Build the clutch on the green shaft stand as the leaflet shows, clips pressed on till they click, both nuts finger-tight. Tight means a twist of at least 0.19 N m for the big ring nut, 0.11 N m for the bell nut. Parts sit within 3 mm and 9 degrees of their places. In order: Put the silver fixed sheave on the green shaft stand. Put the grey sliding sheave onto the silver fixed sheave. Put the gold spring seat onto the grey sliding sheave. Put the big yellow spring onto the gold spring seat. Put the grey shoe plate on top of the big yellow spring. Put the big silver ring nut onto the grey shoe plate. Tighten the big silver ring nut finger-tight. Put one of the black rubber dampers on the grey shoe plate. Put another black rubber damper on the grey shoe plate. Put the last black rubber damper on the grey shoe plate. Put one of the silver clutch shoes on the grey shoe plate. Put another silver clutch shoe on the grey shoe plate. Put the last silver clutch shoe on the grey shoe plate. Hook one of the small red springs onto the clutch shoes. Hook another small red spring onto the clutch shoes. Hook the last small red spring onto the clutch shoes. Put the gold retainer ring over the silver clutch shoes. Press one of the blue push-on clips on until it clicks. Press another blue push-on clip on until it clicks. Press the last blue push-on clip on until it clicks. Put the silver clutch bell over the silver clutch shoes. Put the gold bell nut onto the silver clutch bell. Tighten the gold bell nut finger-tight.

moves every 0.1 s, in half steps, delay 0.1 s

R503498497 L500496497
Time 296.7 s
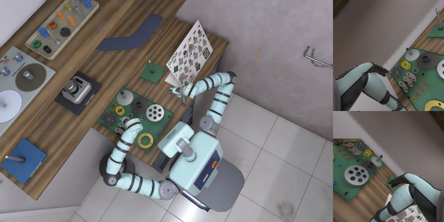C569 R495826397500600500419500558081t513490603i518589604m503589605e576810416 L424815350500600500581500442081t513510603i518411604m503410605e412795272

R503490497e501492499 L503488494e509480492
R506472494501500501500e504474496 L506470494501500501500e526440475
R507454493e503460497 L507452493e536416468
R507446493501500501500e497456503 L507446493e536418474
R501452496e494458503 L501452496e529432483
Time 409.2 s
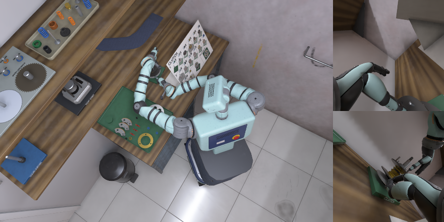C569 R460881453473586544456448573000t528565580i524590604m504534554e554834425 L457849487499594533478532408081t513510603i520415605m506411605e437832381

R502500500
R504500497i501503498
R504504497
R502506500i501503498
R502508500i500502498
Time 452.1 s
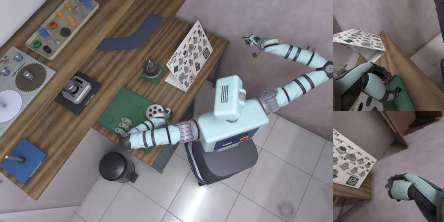C569 R606796466490597524462474589000t528565580i524592602m504534554e683760396 L478878384500600500463500407024t512479605i520442605m505443605e430792318

L500524498
L500512498
hold
hold
Lt500494500i500504500m500505500
hold
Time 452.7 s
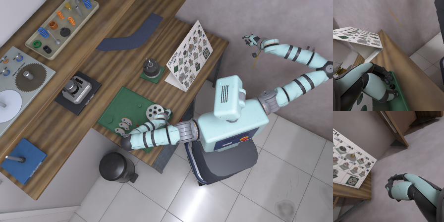C569 R606796466490597524462474589000t528565580i524592602m504534554e683760396 L478883383500600500463500407024t512479605i520442605m505443605e430795317

Li500505500m500505500
Lt500495500i500505500m500505500
Lt500495500i500505500m500505500
Lt500495500i500505500m500505500
Lt500498500i500505500m500503500
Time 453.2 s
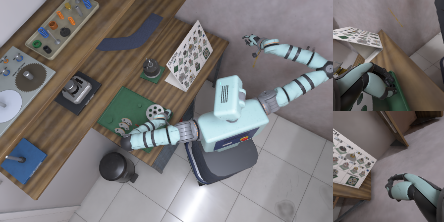C569 R606796466490597524462474589000t528565580i524592602m504534554e683760396 L478883384500600500463500407008t513471605i520450605m505450606e430795318

Lt500500499i500505500m500500499
Li500505500
Lt500495499i499501500m500502499
Lt501491498i499501499m500505499
Lt501489497i499502498
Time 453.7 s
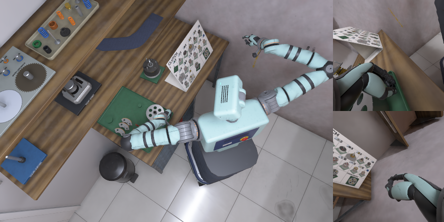C569 R606796466490597524462474589000t528565580i524592602m504534554e683760396 L478883384500600500463500407006t512471605i520454606m505451605e430795318

Lm500505498
hold
L502498500
Li499504499m499506498
L500498500
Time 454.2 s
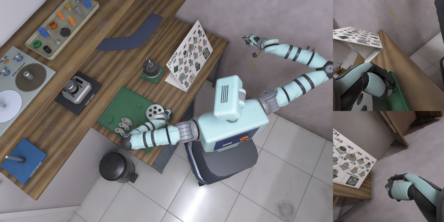C569 R606796466490597524462474589000t528565580i524592602m504534554e683760396 L478883384500600500463500407004t513469604i521454605m506451606e430795318

hold
Lm500506497
hold
L500496498t501491497
L500476500t501490497
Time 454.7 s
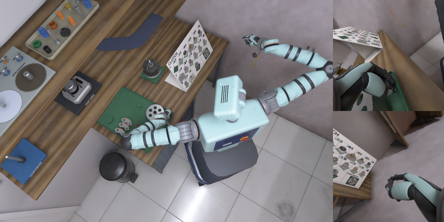C569 R606797466490597524462474589000t528565580i524592602m504534554e683760396 L478883384500600500463500407004t513469604i520454605m505452605e430795318

L499454506500498500500m500506497
L493446523500494500500
L487448545500490500500t500490497
L480452570500484500500
L473454587500480500500t500489497m500507497
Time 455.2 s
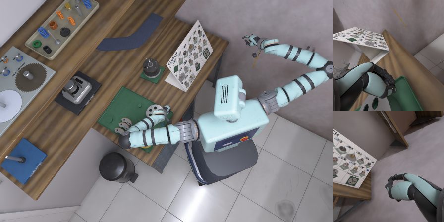C569 R606796466490597524462474589000t528565580i524592602m504534554e683760396 L476871391500600500468500405004t513469605i521454605m505452605e429788322

L472456593500480500500i498504498
L472456593502480502500
L471454591502480502500
L473454591502480500500
L474456593500478500500e506506564
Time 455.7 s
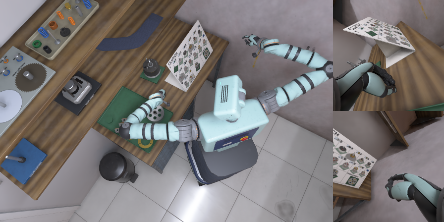C569 R606796466490597524462474589000t528565580i524592602m504534554e683759396 L468860417500600500487500401004t513469605i520454605m506452606e429790337

L472456593500478502500e508502568
L472456593502480502500
L472456593502480502500
L471456591502478502500
L471456591502478502500
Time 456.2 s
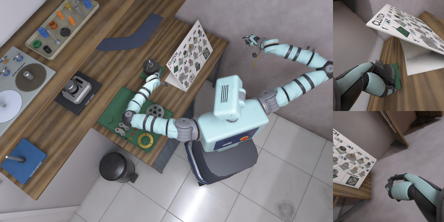C569 R606796466490597524462474589000t528565580i524592602m504534554e683759396 L461849444500600500507500400004t513469605i519454605m506452606e433790356

L471456591502478502500
L472456593502478502500
L470458594502478502500t500489496i500503499m499508496
L469458592502480502500
L471458591503480504500
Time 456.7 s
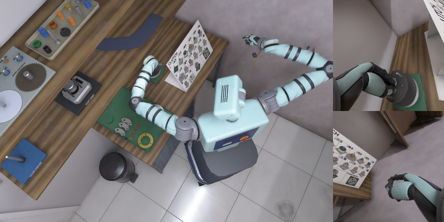C569 R606796466490597524462474589000t528565580i524592602m504534554e683759396 L453837470501600500527499404004t513469605i520454605m506452605e445789377

L473464585503480504500
L481490560503484504500
L489520532503490504500
L492540511
L494550499
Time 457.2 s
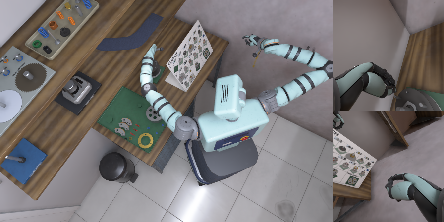C569 R606797466490597524462474589000t528565580i524592602m504534554e683759395 L449835487500600500539500408004t513469605i520454605m506452605e458790391

L495552497
L499552496
L502548498
L499544496
L499526496
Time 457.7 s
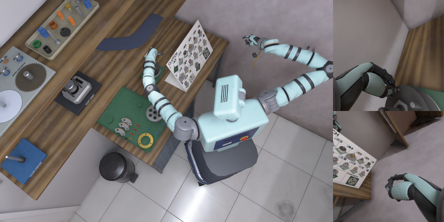C569 R606796466490597524462474589000t528565580i524592602m504534554e683759395 L448850487500600500539501408004t513469605i520454605m506452605e461797392

L499506496500500500500
hold
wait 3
L499496496
L499496494
hold
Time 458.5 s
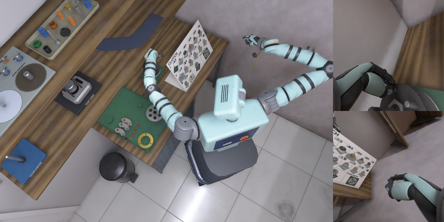C569 R606796466490597524462474589000t528565580i524592602m504534554e683759395 L448852487500600500539500408004t513469605i520454605m506452605e462798392

hold
Li499502499m499509495
hold
hold
L500498498500500498500
